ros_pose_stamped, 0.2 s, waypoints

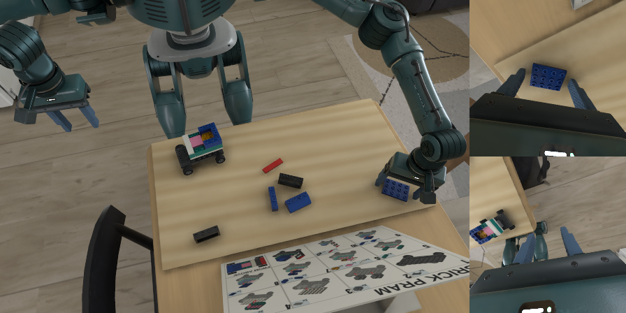R 340 -271 242, 0 0 -100, -2 -100 0, 50. L 552 470 25, 0 0 -100, -57 -82 0, 85. Base. Camera 793 21 752, -50 5 -86, 18 98 -4
right_pose: {position: {x: 0.3405, y: -0.2710, z: 0.2415}, orientation: {x: 1.000, y: -0.011, z: 0.001, w: 0.001}}
right_gripper: {position: 0.0504}
left_pose: {position: {x: 0.5518, y: 0.4703, z: 0.0251}, orientation: {x: 0.954, y: -0.299, z: 0.001, w: 0.000}}
left_gripper: {position: 0.0854}
base: {forward: 0.0000, left: 0.0000, turn_left: 0.000}

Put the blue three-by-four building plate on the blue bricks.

left_pose: {position: {x: 0.5528, y: 0.4700, z: 0.0232}, orientation: {x: 0.954, y: -0.299, z: 0.002, w: 0.000}}
base: {forward: 0.0002, left: -0.0001, turn_left: 0.000}
